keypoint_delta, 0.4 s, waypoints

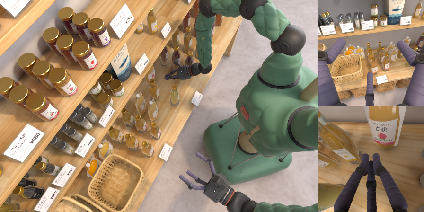R -29 1175 724, -88 48 5, -8 -26 96, 11. L 49 834 137, -78 7 62, 55 -40 73, 102. Camera 1749, -6 91 41, 100 7 0

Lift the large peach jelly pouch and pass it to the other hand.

R440568489512519510512516509 L500500500500500500500500500
